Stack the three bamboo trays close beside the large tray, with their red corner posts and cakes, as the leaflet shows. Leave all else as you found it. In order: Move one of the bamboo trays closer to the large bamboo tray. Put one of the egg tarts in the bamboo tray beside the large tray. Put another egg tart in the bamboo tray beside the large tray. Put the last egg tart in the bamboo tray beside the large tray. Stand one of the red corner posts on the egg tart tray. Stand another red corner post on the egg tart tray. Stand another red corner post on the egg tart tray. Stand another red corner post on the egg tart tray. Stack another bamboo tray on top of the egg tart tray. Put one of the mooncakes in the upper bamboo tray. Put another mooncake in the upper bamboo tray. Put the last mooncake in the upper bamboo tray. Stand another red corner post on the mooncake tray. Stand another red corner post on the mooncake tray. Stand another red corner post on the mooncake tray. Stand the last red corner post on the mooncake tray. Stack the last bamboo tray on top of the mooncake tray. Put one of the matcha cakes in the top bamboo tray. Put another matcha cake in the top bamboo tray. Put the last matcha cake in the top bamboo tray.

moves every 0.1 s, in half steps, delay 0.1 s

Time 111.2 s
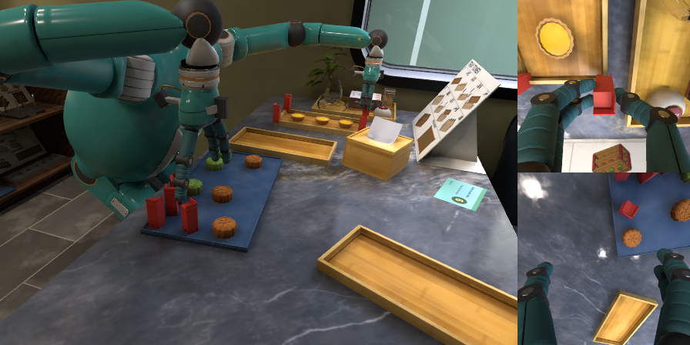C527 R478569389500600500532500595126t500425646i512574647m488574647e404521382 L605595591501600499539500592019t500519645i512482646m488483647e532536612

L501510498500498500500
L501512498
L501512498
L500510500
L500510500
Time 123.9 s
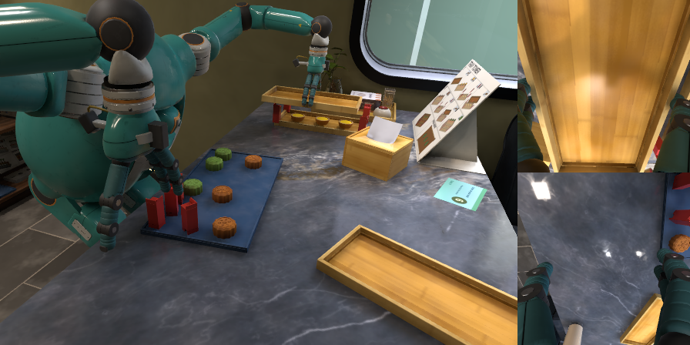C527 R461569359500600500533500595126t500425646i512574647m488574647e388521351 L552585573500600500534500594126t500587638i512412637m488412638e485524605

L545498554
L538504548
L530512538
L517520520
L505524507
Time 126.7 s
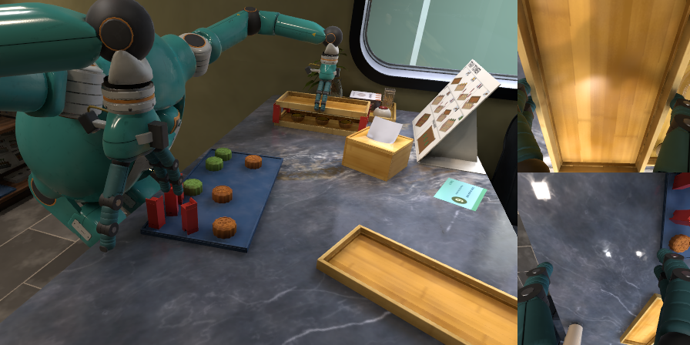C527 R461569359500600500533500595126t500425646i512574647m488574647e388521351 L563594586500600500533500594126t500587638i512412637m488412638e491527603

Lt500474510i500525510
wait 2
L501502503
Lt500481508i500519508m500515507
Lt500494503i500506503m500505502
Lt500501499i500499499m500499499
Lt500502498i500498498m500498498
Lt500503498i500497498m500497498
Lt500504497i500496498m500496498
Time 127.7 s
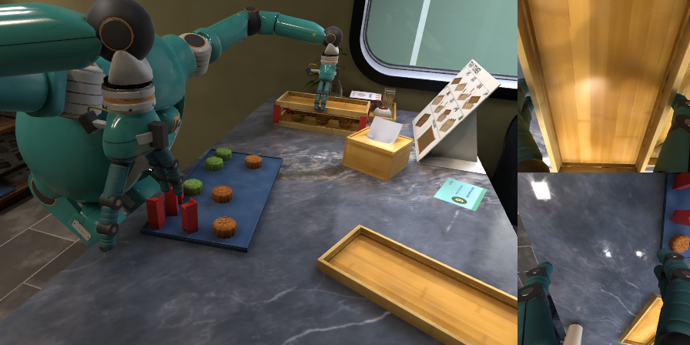C527 R461569359500600500533500595126t500425646i512574647m488574647e388521351 L563594586500600500533500594126t500589636i512409635m488409635e491527603

L500498500t500510492i500490494m500490494
Lt500508493i500493496m500493496
Lt500506495
hold
hold
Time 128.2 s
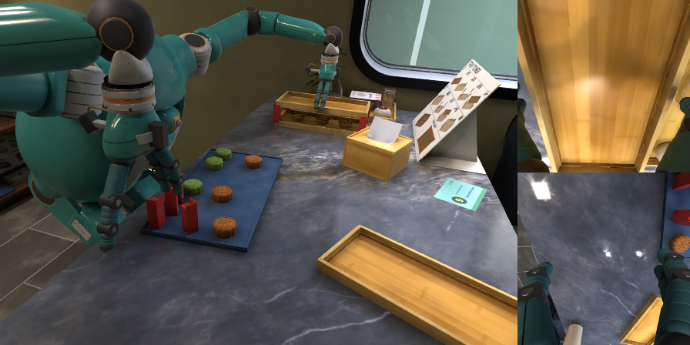C527 R461569359500600500533500595126t500425646i512574647m488574647e388521351 L563594586500600500533500594126t500599628i512402631m488401631e491527603

Li500501500
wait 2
L500478500
L498452499
L495428493500504500500
L487420480500508500500t500496504i500505503m500505503
L472438457500518500500t500495504m500506503
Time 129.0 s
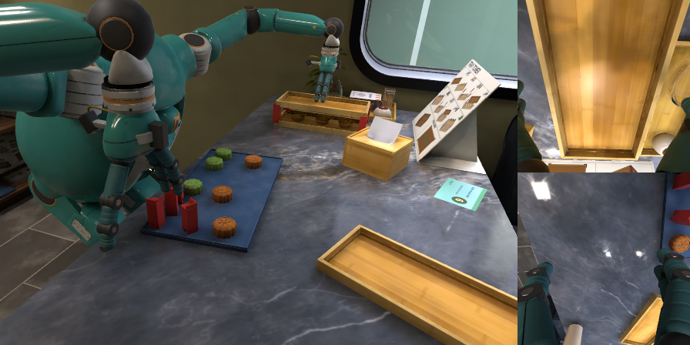C527 R461569359500600500533500595126t500425646i512574647m488574647e388521351 L562582585501600500535500594126t500599628i512404632m488401631e489525603

L455466433500528500500t500491507i500505503m500509506
L447486422499532502500t500494504i500505503m500505503
L445494419499534502500t500492506i500508506m500509506
L445500419499534502500t500490507i500510507
L445500417500534500500t500491507m500509507
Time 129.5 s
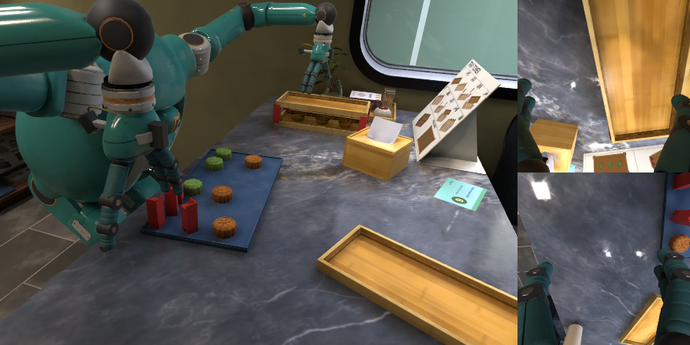C527 R461569359500600500533500595126t500425646i512574647m488574647e388521351 L550575566501600500559499581126t500589636i512412638m488411637e486523605

L447500413499534502500t500490507i500511507m500512508
L450498412499534502500t500490505m500512507
L448500416499534502500t500489503i500511504m500513504
L445500417499534502500t500496502i500505502m500506502
L447502418497532501500t500504499i500503501
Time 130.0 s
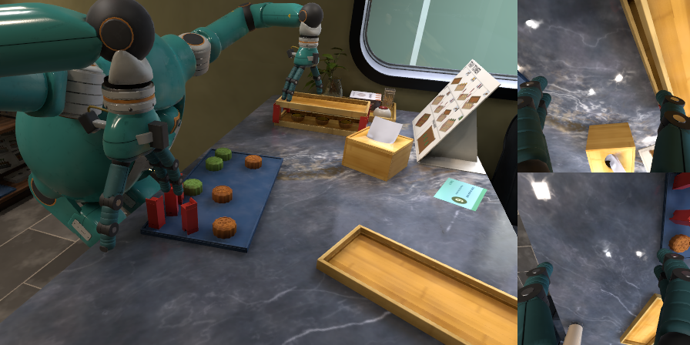C527 R461569359500600500533500595126t500425646i512574647m488574647e388521351 L535575543500600501581499558126t500573645i512427646m488428646e492524602

L447502418497532501500t500497500i500509500m500507500e540502473
L446500420499534502500t500492500i500512500m500512500
L445498419500534500500t500488501i500511500m500512500
L445502419500534500500t500489500i500511500m500511500e555502447
L445502417499534502500t500491500i500511500m500511500
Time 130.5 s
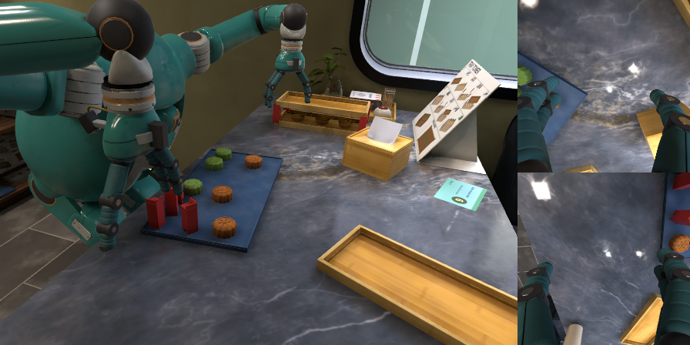C527 R461569359500600500533500595126t500425646i512574647m488574647e388521351 L522575523501600500594499533111t500567646i512439647m488439647e502525594

L445500417499534502500t500493500i500511500m500511500
L447500418499534502500t500494500i500511500m500507500
L447500418499534502500t500493500i500509500m500504500
L450502417497532501500t500492500i500507500m500508500
L455520424498530499500t500491500m500510500e541504409
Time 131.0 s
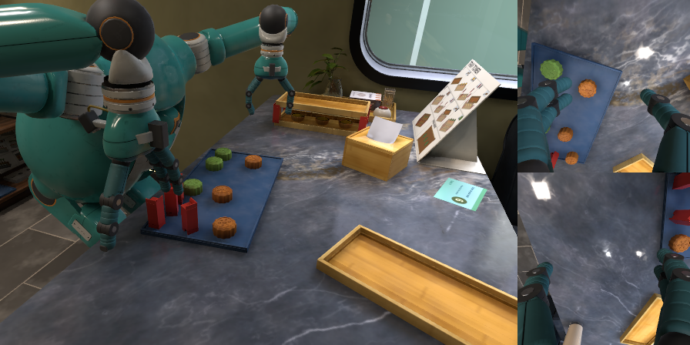C527 R461569359500600500533500595126t500425646i512574647m488574647e388522351 L506575498500600500600500498083t500554646i512455647m488452647e521526568

L461544436500526500500t500491500i500505500m500505500
L475564461499516502500t500491500i500505500m500505500
L489572486t500500499i500501500m500502500
L498562499t500495499i500507499m500509499
L502546501t500498500i500501500m500502500
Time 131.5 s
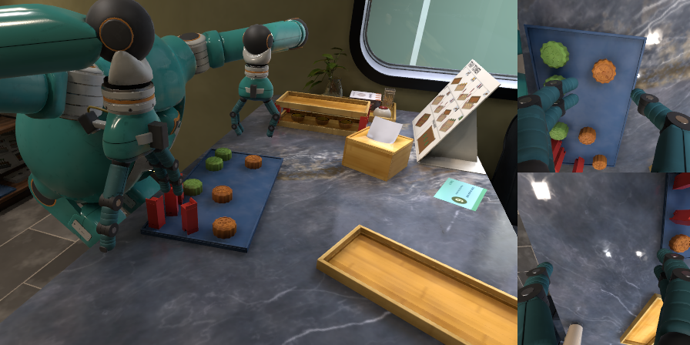C527 R461569359500600500533500595126t500425646i512574647m488574647e388522351 L499590486500600500598500483066t500544646i512460647m488461647e527534555

L502524501t500492499i500506499m500505499
Lt500497500i500499500m500498500
Lm500498500
hold
L500502500
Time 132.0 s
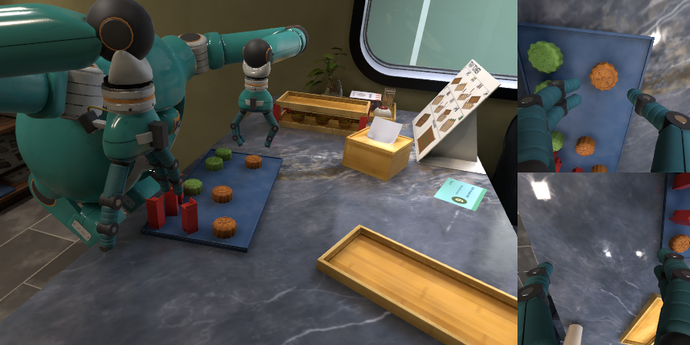C527 R461569359500600500533500595126t500425646i512574647m488574647e388522351 L499594486500600500599500483059t500539645i512463646m488463646e528535556

L499512502
L499524502i500499500
L501534503
L501542503
L500546504
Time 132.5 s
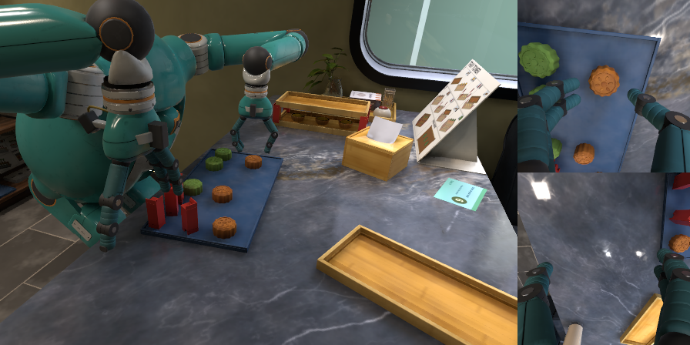C527 R461569359500600500533500595126t500425646i512574647m488574647e388522351 L499601487500600500599500483059t500539645i512462646m488463646e528540556

L498546504e500520500
L498536499
L499524497
L501512498
hold
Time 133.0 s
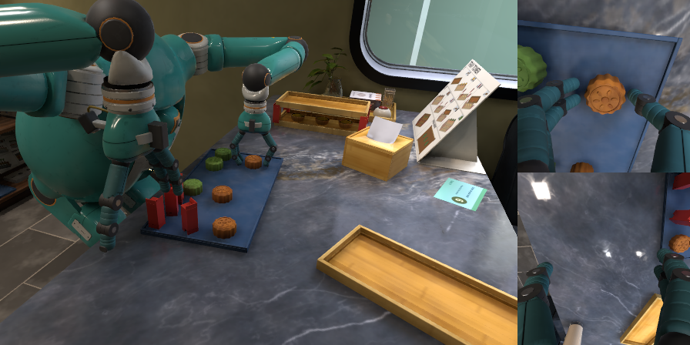C527 R461569359500600500533500595126t500425646i512574647m488574647e388521351 L499609487500600500598500483060t500539645i512462646m488462646e528544555

hold
Lt500496500i500504500m500504500
Lt500488500i500512500m500512500
hold
Lt500489500i500512500m500512500
Lt500499500i500501500m500501500
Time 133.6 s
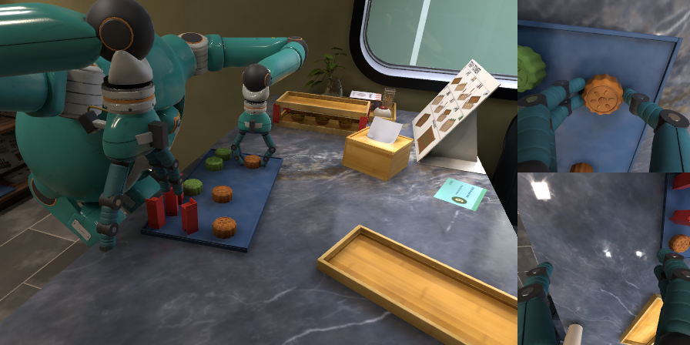C527 R461569359500600500533500595126t500425646i512574647m488574647e388521351 L499609487500600500599500483043t500531646i512470647m488470647e528544556

L500502500t500495498i500502499m500503499
Lt500494498
Lt500492498i500505499m500506499
Li500506499
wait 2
L502478501
L504454502
L507430508
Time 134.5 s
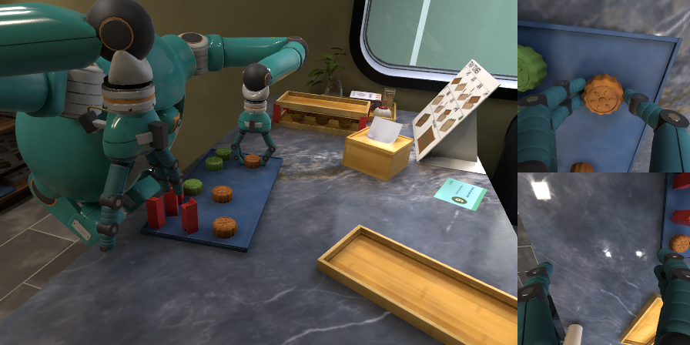C527 R461569359500600500533500595126t500425646i512574647m488574647e388521351 L499606487500600500599500483043t500530645i512470646m488470647e528541556

L513420518
L530434538500496500500
L546456556500494500500
L552472571500494500500
L556480575500494500500e447476588
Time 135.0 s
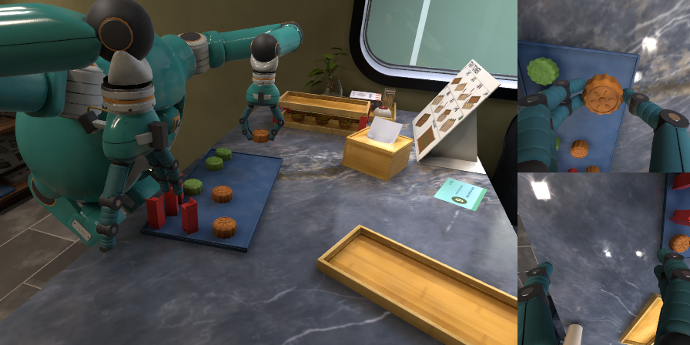C527 R461569359500600500533500595126t500425646i512574647m488574647e388521351 L507590497500600499599500486043t500530645i512470646m488470647e520532573

L557482573503494499500
L558482572503494499500
L559482574500494500500
L559480574500494500500
L557480573500492500500
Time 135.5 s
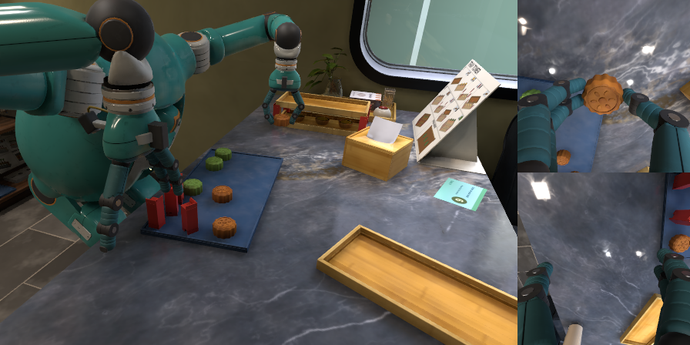C527 R461569359500600500533500595126t500425646i512574647m488574647e388521351 L522585517500600499600500491043t500530645i512470646m488470647e505528592

L560480572501492498500
L562480573501494498500
L560480572501494498500
L560480572500494500500
L561482571502494501500
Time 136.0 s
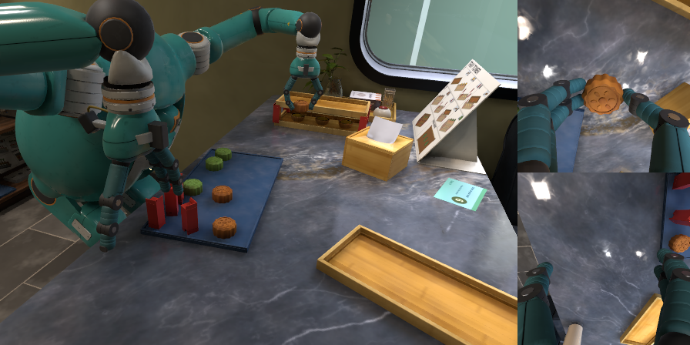C527 R461569359500600500533500595126t500425646i512574647m488574647e388521351 L539580537500600499600500498043t500530645i512470646m488470647e496525599

L566490569503492499500
L572498565501492498500
L572500561501494498500
L571500560501494498500
L571498560501494498500
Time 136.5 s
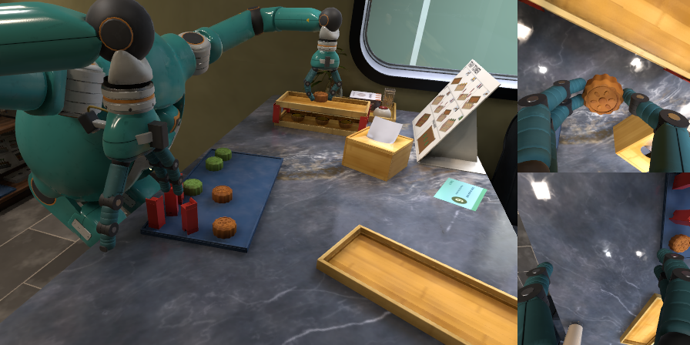C527 R461569359500600500533500595126t500425646i512574647m488574647e388521351 L557578555500600499600500504043t500530645i512470646m488470647e497527599

L571498560501494498500
L573498559501494498500
L575500560501494498500e538508468
L573506559503494499500
L567518554503494499500
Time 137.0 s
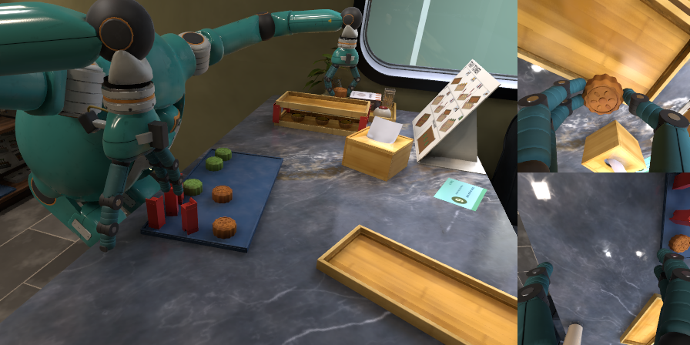C527 R461569359500600500533500595126t500425646i512574647m488574647e388521351 L577578572500600499600500510043t500530645i512470646m488470647e507530591

L544544533
L521562515501498498500
L505558503
L500544500
L500522500
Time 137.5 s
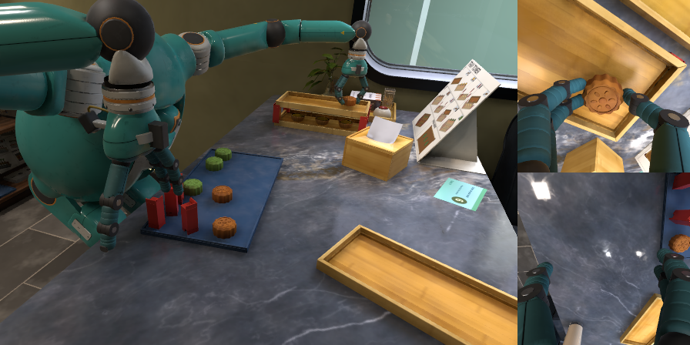C527 R461569359500600500533500595126t500425646i512574647m488574647e388521351 L585590578500600500599500512043t500530645i512470646m488470647e511535588

hold
hold
Lt500496500i500502500m500503500
Lt500501500i500501500m500501500
Lt500501500i500498500m500498500
Lt500503500i500497500m500497500
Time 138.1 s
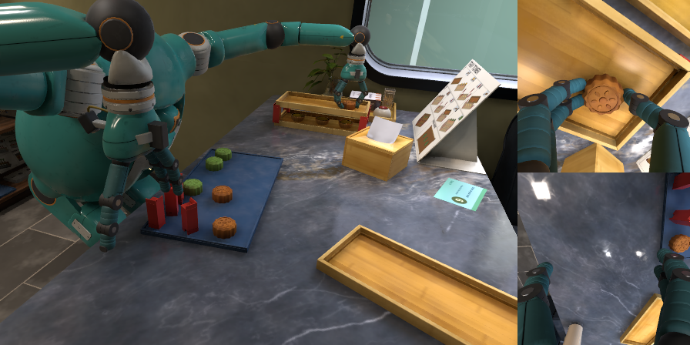C527 R461569359500600500533500595126t500425646i512574647m488574647e388521351 L585592579500600500599500512045t500532646i512470646m488470647e511535588

Lt500503500i500495500m500495500
Lt500507500i500492500m500492500
Li500492500m500491500
L500502500t500504500i500492500m500492500
Li500494500m500494500
hold
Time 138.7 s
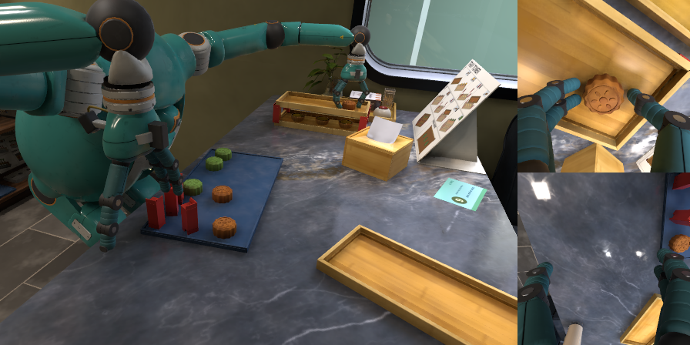C527 R461569359500600500533500595126t500425646i512574647m488574647e388521351 L585592579500600500599500512060t500539646i512461646m488462646e511535588

hold
hold
L501480498i500499501
L499454497i500500501m500499501
L491432491500502500500i500503500m500502500
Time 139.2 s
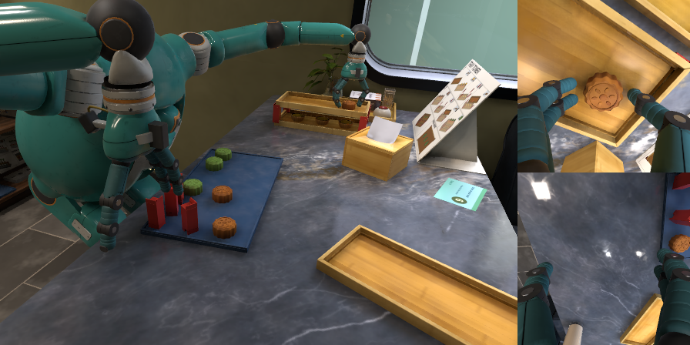C527 R461569359500600500533500595126t500425646i512574647m488574647e388521351 L585587578500600500599500512063t500539646i512458647m488459646e511534588

L478426482500506500500m500503500
L455448464500514500500m500503500
L436476448500520500500
L428494439500524500500i500501500
L425500436499524502500
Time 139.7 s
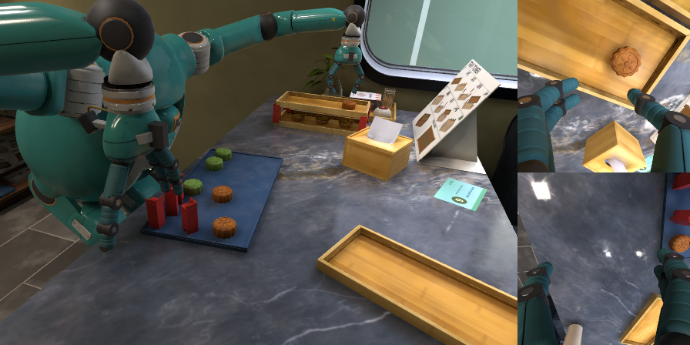C527 R461569359500600500533500595126t500425646i512574647m488574647e388521351 L572576567501600500600499498060t500539646i512461646m488462647e503528594

L425502436499524502500
L426500438499524502500
L424500437499524502500
L425502436499524502500
L428504435499524502500
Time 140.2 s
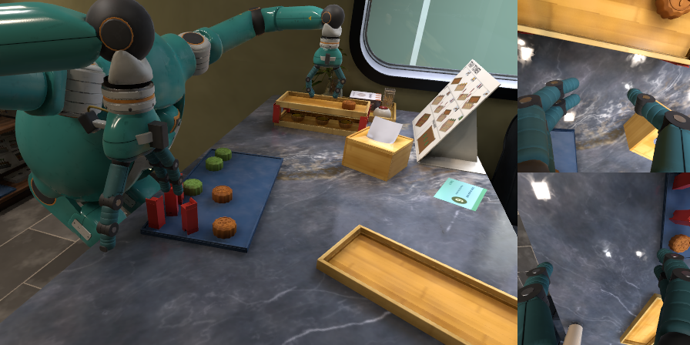C527 R461569359500600500533500595126t500425646i512574647m488574647e388521351 L552576550501600501597499476060t500539646i512462647m488462647e496526599

L433506433498524504500
L442506428499522502500
L447506422497522501500e523502480
L451506420499524502500
L449504419499524502500
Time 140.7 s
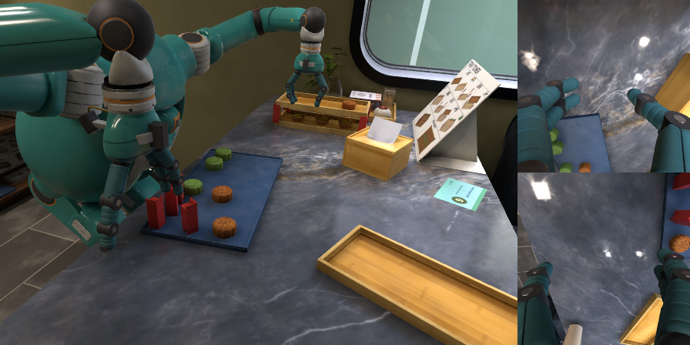C527 R461569359500600500533500595126t500425646i512574647m488574647e388522351 L536577530500600500589500455060t500539646i512462647m488462647e501526596

L449508419499524502500
L451508420499524502500
L453508420500524500500
L453506420498522499500e547504441
L453508420497522501500
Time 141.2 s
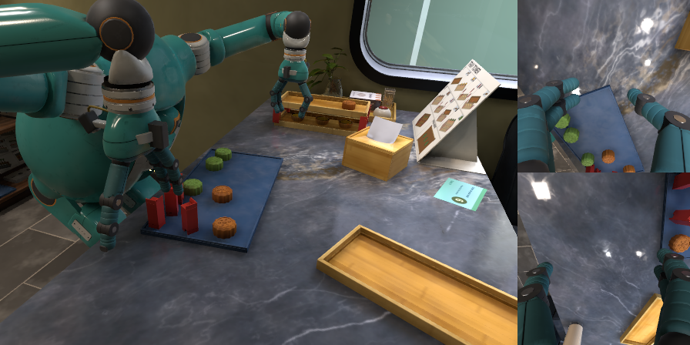C527 R461569359500600500533500595126t500425646i512574647m488574647e388522351 L522579508500600500577500436060t500539646i512462647m488462647e514528582

L452508418499524502500
L450508417500524500500
L450506417500524500500
L449506419499524502500e534502405
L449506419499522502500
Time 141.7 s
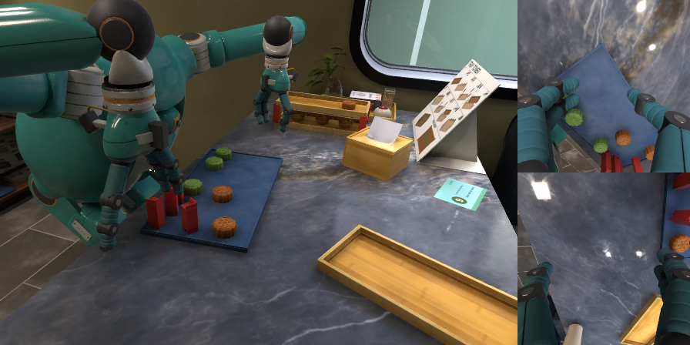C527 R461569359500600500533500595126t500425646i512574647m488574647e388521351 L509581486500600500561500421060t500539646i512462647m488462647e526530558

L452506418498522499500
L452508418498524499500
L449506419500524500500
L448504420499524502500e498496401
L448506420497524501500
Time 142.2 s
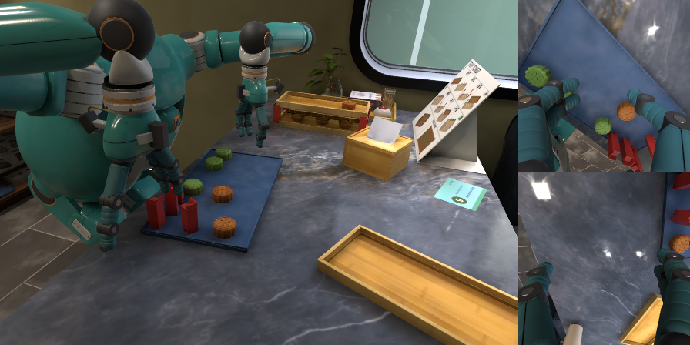C527 R461569359500600500533500595126t500425646i512574647m488574647e388521351 L495583463500600500542500409060t500539646i512462647m488462647e529531529

L451508420498524499500
L451506420500522500500
L452508422500522500500
L462524438498518499500
L473540455497514501500
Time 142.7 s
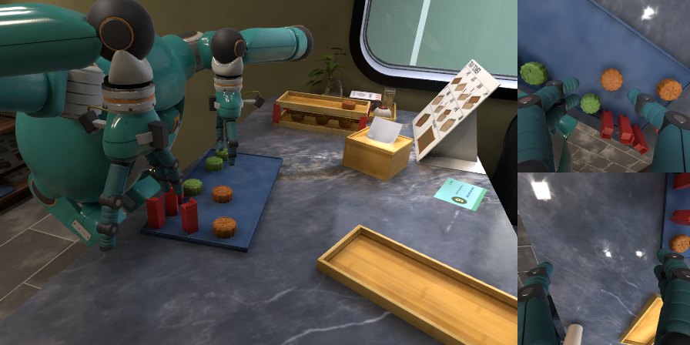C527 R461569359500600500533500595126t500425646i512574647m488574647e388521351 L482586443500600501523501403060t500539646i512462647m488462647e523532504

L487542476
L496538491
L500522500
hold
L500500500500500500500
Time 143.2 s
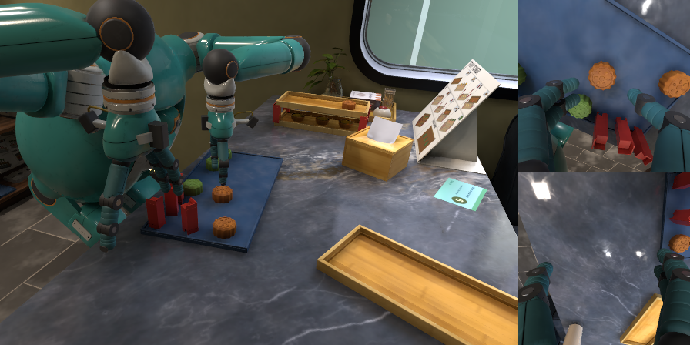C527 R461569359500600500533500595126t500425646i512574647m488574647e388521351 L481594439500600500519500402060t500539646i512462647m488462647e523537501

hold
L500502500
L501512503
L503524504
L503536504
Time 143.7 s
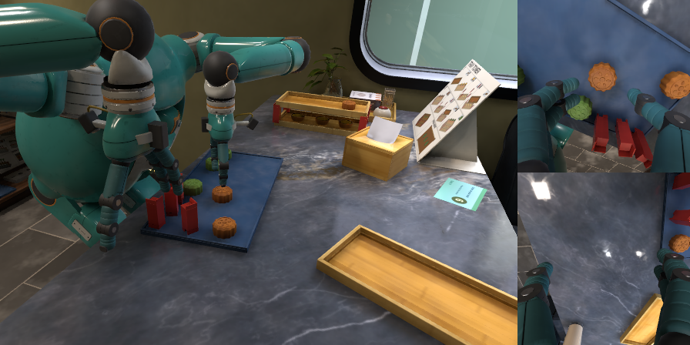C527 R461569359500600500533500595126t500425646i512574647m488574647e388521351 L481596440500600500519500402060t500539646i512462647m488462647e523539502

L503544504
L501546503
L501544503
L502534501
L500524500
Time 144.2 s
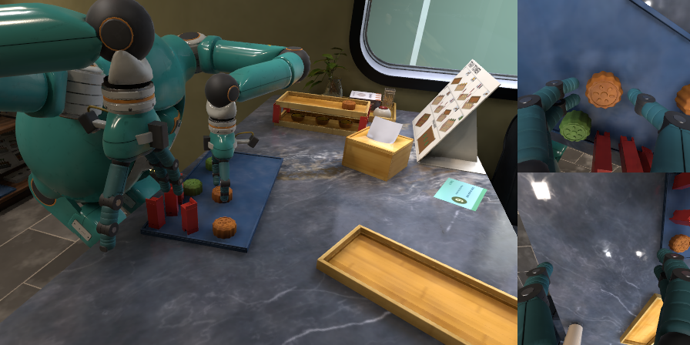C527 R461569359500600500533500595126t500425646i512574647m488574647e388521351 L481608440500600500519500402060t500539646i512462647m488462647e523545502

hold
hold
hold
Lt500492500i500508500m500508500
Lt500488500i500512500m500512500
Lt500488500i500512500m500512500
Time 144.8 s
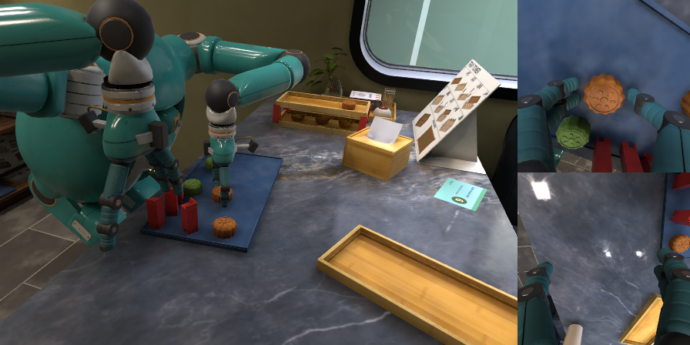C527 R461569359500600500533500595126t500425646i512574647m488574647e388521351 L481609440500600500519500402049t500533646i512467647m488467647e523546502

Lt500498500i500501500m500501500
Lt500496499i500502499m500503499
Lt500493498i500504499m500504499
Lt500493498
Lt500493498i500506499m500506499
hold
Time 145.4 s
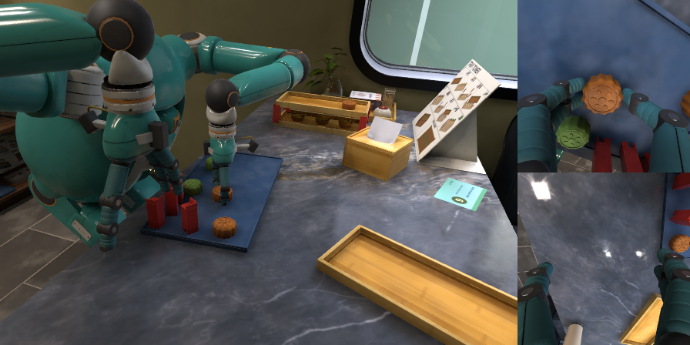C527 R461569359500600500533500595126t500425646i512574647m488574647e388521351 L481609440500600500519500402043t500530645i512470647m488469647e523546502

hold
L500478500
L500454500
L500430500e499452502
L502418505
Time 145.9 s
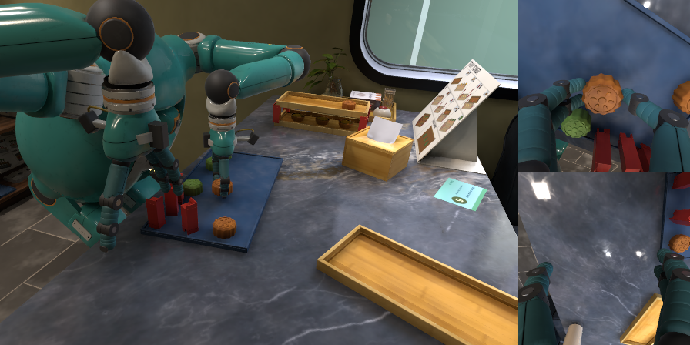C527 R461569359500600500533500595126t500425646i512574647m488574647e388521351 L481600440500600500519500402043t500530645i512470647m488470647e523540502

L513422524500494500500
L523438547500486500500
L532460565500482500500
L538482575502480501500
L542490581502478501500
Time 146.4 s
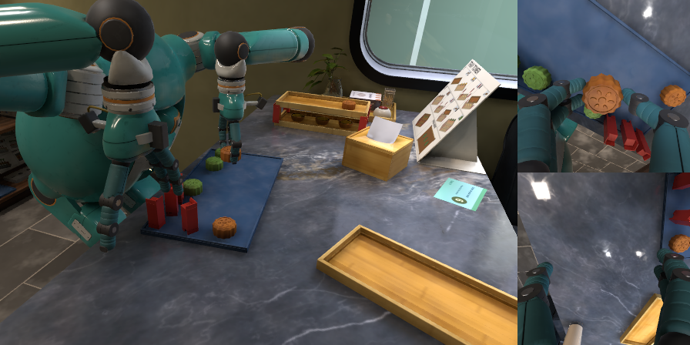C527 R461569359500600500533500595126t500425646i512574647m488574647e388521351 L488586454500600499531499405043t500530645i512470647m488470647e528532517

L542492581502478501500
L541490583500478500500
L541492583500478500500e500490603
L542492581502478501500
L540492580502478501500
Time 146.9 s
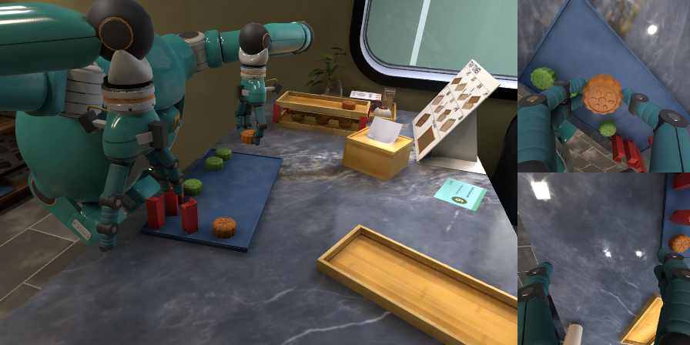C527 R461569359500600500533500595126t500425646i512574647m488574647e388521351 L499584476500600499551499414043t500530645i512470647m488470647e529531545

L542492581503478499500
L541492583503478499500
L542492581500478500500
L543494580500478500500
L543492580500478500500
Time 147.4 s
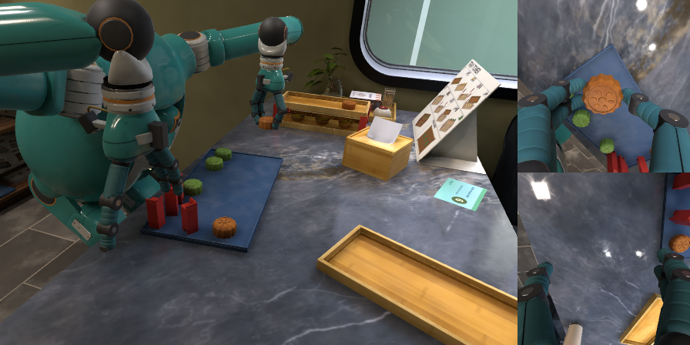C527 R461569359500600500533500595126t500425646i512574647m488574647e388521351 L511582499500600499567499426043t500530645i512470647m488470647e520530573

L542490581502478501500
L542488581503478499500
L540490580501478498500
L541490583500478500500
L541492583500478500500
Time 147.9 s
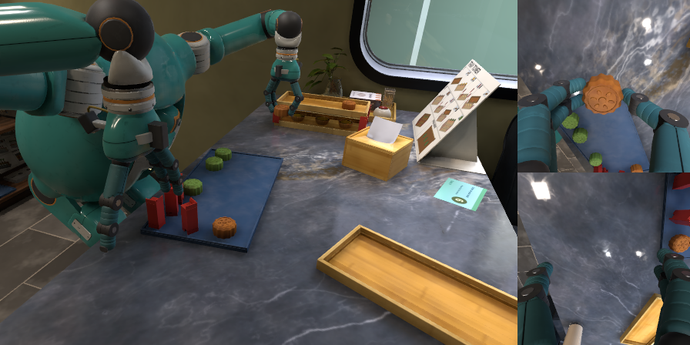C527 R461569359500600500533500595126t500425646i512574647m488574647e388521351 L522579521500600499581500442043t500530645i512470647m488470647e503526593

L542494581500478500500
L542494581503478499500
L542494581503478499500
L546494579500478500500
L550496579500478500500
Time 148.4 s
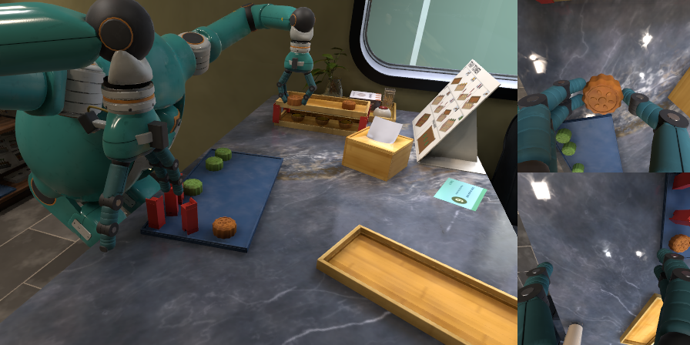C527 R461569359500600500533500595126t500425646i512574647m488574647e388521351 L534577543500600499592500460043t500530645i512470647m488470647e489523603

L551500577501478498500e477502511
L552500575501478498500
L553498573501478498500
L552498575502478501500
L552502575502478501500
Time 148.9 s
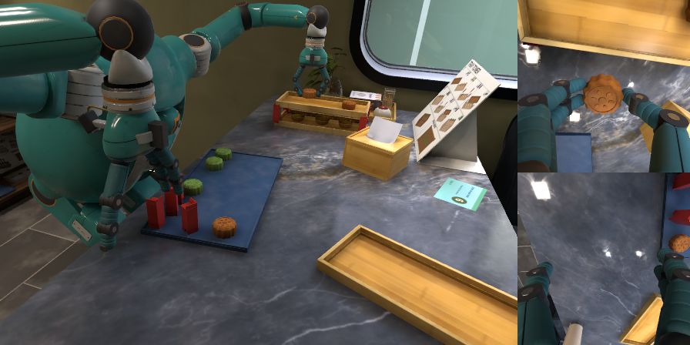C527 R461569359500600500533500595126t500425646i512574647m488574647e388522351 L548577564500600499598500480043t500530645i512470647m488470647e485523605

L555502574501478498500
L555502574501478498500
L552510571501478498500
L547522562501480498500
L530544542501488498500
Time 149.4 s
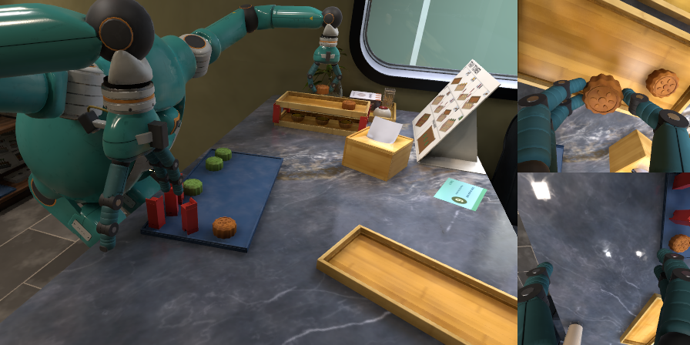C527 R461569359500600500533500595126t500425646i512574647m488574647e388522351 L562580583500600499600500500043t500530645i512470647m488470647e490525603

L513558520
L502554505
L498540499
L498522499500498500500
hold
